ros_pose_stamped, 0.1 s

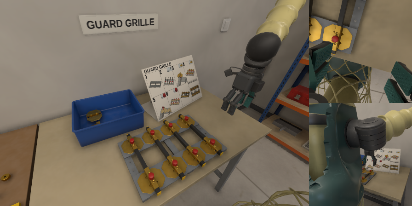R 438 -77 214, 1 1 -100, -12 -99 -1, 91. Base. Camera 276 468 555, 64 -50 -58, -60 -80 1
pose: {position: {x: 0.4384, y: -0.0772, z: 0.2136}, orientation: {x: -0.998, y: 0.062, z: -0.004, w: 0.003}}
gripper: {position: 0.0914}
base: {forward: 0.0000, left: 0.0000, turn_left: 0.000}

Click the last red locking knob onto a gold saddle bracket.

pose: {position: {x: 0.4391, y: -0.0966, z: 0.2374}, orientation: {x: -0.998, y: 0.063, z: 0.000, w: 0.002}}
gripper: {position: 0.0982}
